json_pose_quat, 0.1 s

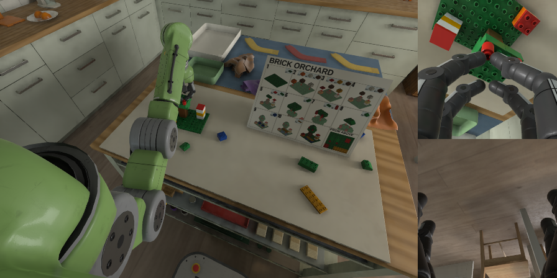R 157 -589 817, -6 -20 -98, 96 -27 0, 126, tips 18 -74 147, 18 74 147, -18 74 147, -18 -74 147. L 629 376 1010, 16 12 -98, -58 81 0, 3, tips 18 10 146, 18 -9 146, -18 -10 146, -18 10 146. Base. Head 24 52. Camera 102 30 1512, 56 25 -79, 40 -92 0
{"right": {"position": [0.157, -0.589, 0.817], "rotation": [0.064, 0.793, 0.599, -0.084], "gripper": 0.126, "thumb": [0.018, -0.074, 0.147], "index": [0.018, 0.074, 0.147], "middle": [-0.018, 0.074, 0.147], "ring": [-0.018, -0.074, 0.147]}, "left": {"position": [0.629, 0.376, 1.010], "rotation": [0.096, -0.303, 0.947, 0.032], "gripper": 0.003, "thumb": [0.018, 0.010, 0.146], "index": [0.018, -0.009, 0.146], "middle": [-0.018, -0.010, 0.146], "ring": [-0.018, 0.010, 0.146]}, "base": [0.000, 0.000, 0.000], "head": [0.411, 0.909]}

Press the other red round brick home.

{"left": {"position": [0.630, 0.377, 1.007], "gripper": 0.004, "thumb": [0.018, 0.010, 0.147], "index": [0.018, -0.010, 0.147], "middle": [-0.018, -0.010, 0.147], "ring": [-0.018, 0.010, 0.147]}, "head": [0.413, 0.909]}
